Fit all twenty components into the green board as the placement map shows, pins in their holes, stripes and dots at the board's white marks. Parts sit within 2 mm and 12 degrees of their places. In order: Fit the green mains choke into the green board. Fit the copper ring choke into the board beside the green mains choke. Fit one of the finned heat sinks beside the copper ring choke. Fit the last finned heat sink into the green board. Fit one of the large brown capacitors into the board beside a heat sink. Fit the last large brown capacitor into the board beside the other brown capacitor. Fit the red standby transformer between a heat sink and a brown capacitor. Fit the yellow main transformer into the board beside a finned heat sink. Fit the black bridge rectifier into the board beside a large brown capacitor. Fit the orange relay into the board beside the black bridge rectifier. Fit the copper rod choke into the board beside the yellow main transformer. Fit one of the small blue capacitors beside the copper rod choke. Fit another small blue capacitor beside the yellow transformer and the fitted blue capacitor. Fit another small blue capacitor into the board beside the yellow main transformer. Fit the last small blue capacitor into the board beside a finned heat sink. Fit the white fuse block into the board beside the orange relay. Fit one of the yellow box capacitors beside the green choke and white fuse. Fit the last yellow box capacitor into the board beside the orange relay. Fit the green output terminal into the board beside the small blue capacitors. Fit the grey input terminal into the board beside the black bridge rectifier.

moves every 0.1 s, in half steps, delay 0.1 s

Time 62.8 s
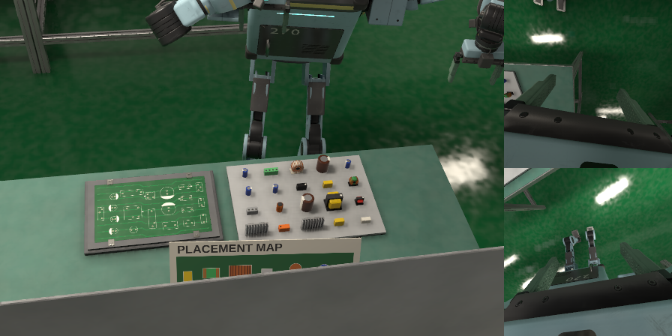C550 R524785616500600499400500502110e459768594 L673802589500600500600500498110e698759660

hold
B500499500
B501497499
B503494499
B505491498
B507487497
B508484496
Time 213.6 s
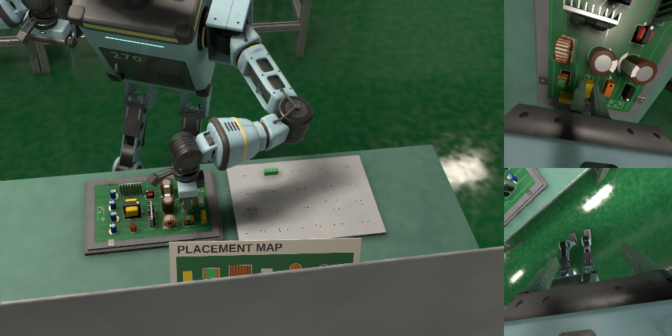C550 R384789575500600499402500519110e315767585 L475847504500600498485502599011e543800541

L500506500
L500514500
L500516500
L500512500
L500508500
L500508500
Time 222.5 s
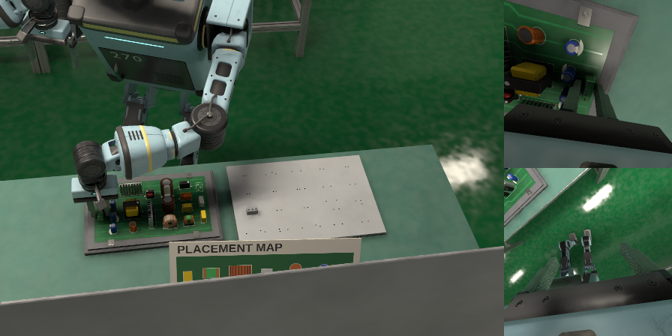C550 R384789575500600499402500519110e315767585 L418851497501600498401500485026e489799530

L500474500
L502452500500502500500
L510432501500504500500
L528432502500512500500
L554454502500524500500
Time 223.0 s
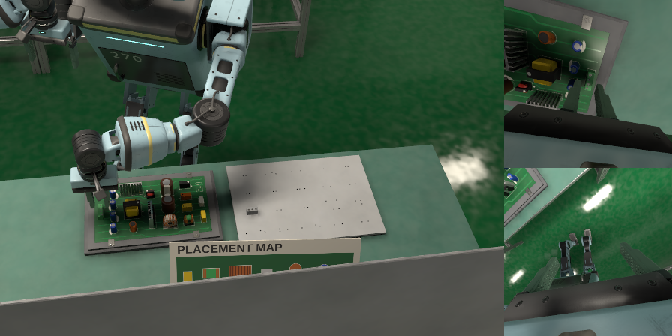C550 R384789575500600499402500519110e315767585 L421838498501600498401500489026e492792529

L583478504500538500500
L607492506500548500500
L619498507502552500500
L621500509502554500500
L623500509500556500500
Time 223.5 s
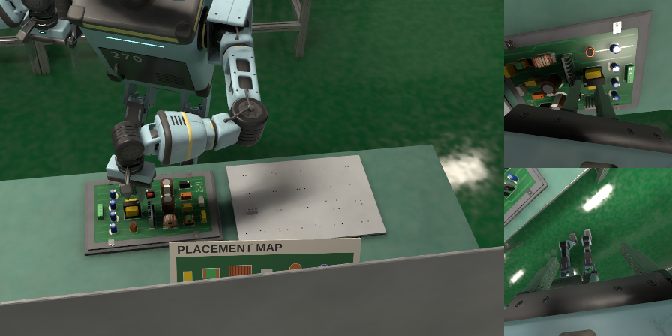C550 R384789575500600499402500519110e315767585 L449835500500600498405501532026e520792531

L621500509500554500500
L625500507502554498500
L625500507502556498500
L623500509500556500500
L621500509500554500500
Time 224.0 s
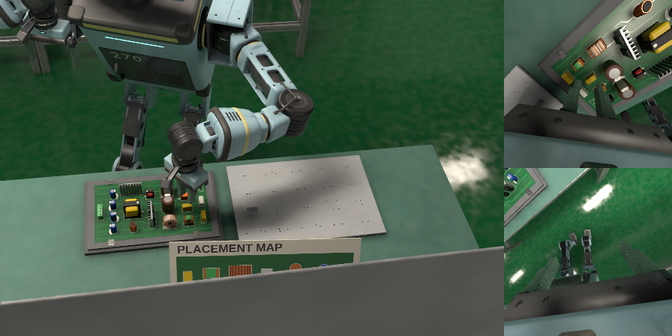C550 R384789575500600499402500519110e315767585 L482835502500600498434501575026e548793543

L623502509500556498500e583488564
L623508509502556498500
L615522508502552500500
L599544507500544500500
L573550505500532498500
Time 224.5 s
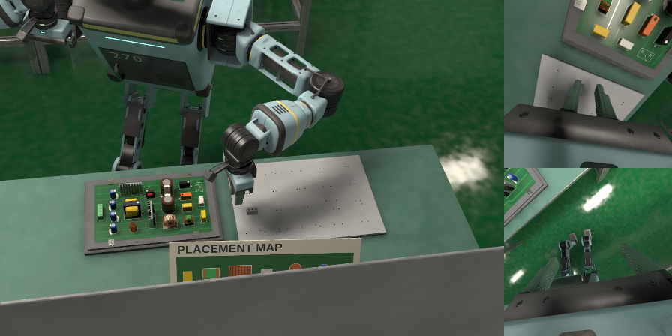C550 R384789575500600499402500519110e315767584 L513840504500600499476501597026e567792560

L544540503500520498500
L520524501500510500500
L506512502
hold
hold
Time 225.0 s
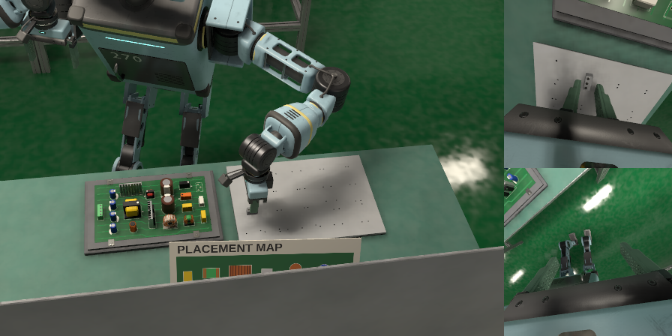C550 R384789575500600499402500519110e315767584 L519846504500600499485501599026e569793564

hold
L500508500
L500520500
L500526500
L500526500
L500520500
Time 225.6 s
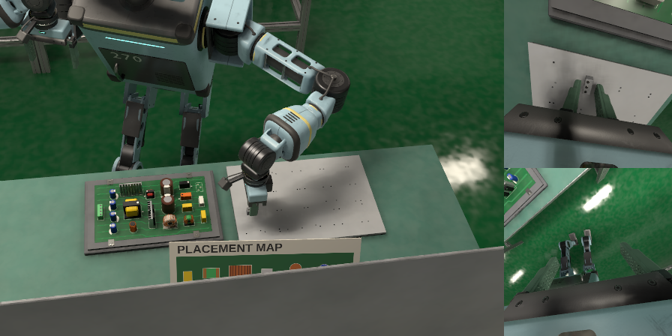C550 R384789575500600499402500519110e315767584 L519851504500600499485501599026e569795564

L500514500
hold
hold
hold
L500500500500500500474
hold
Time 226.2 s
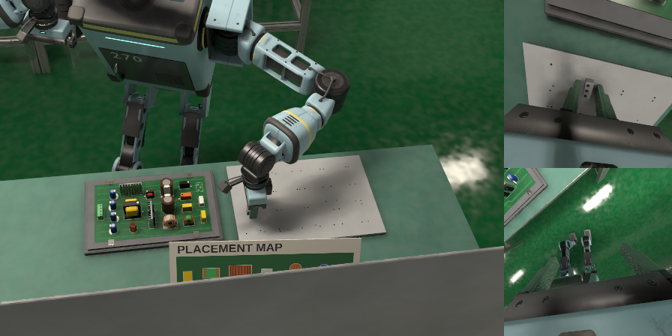C550 R384789575500600499402500519110e315767584 L519853504500600499485501599026e569795564

hold
hold
L500490500
L498472500
L492460503500510500500
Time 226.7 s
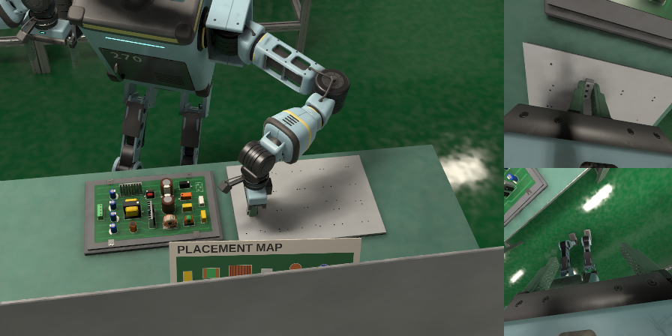C550 R384789575500600499402500519110e315767584 L519851504500600499485501599013e569794564

L479458510500524500500
L461466519500546500500
L442484530500570500500e489492485
L429498537500586500500
L423500540500594500500
